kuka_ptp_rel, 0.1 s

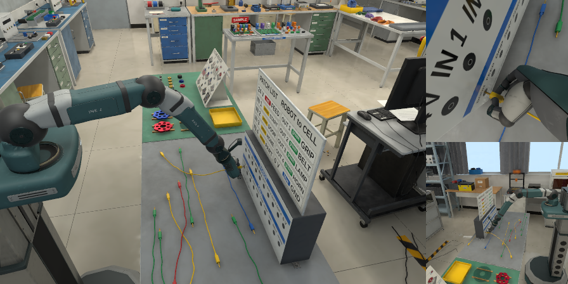R joints -11 80 66 6 125, 752 154 64, 57 62 -54, 1 -67 -75, 2, tips 18 34 106, 18 57 108, 7 45 63. Torso joints 822. Base. Camera 354 -718 889, 24 78 -58, 96 -29 1

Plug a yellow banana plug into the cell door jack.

PTP_REL {A1 -0.03, A2 0.09, A3 -0.68, A4 1.08, A5 0.37}
GRIP(0.1)
